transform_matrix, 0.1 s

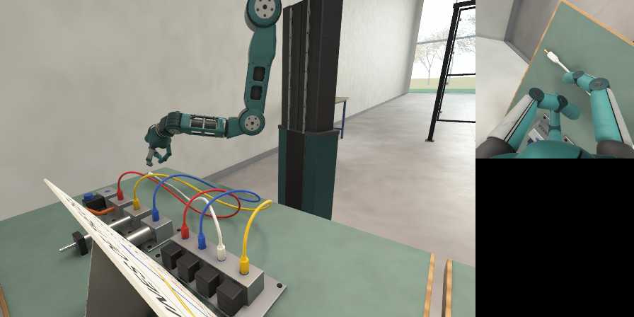R 438 -284 92, 21 -45 -87, -37 78 -50, 37, tips 0 29 106, 22 13 152, -22 13 152. Base. Camera 540 733 387, -41 -86 -30, -89 44 -4
matrix: -0.903 -0.374 0.212 0.438 -0.430 0.782 -0.451 -0.284 0.003 -0.499 -0.867 0.092; gripper: 0.037; thumb: 0.000 0.029 0.106; index: 0.022 0.013 0.152; middle: -0.022 0.013 0.152
base: 0.000 0.000 0.000

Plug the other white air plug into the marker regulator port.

matrix: -0.905 -0.371 0.210 0.438 -0.426 0.784 -0.452 -0.287 0.003 -0.499 -0.867 0.089; index: 0.022 0.013 0.153; middle: -0.023 0.013 0.152
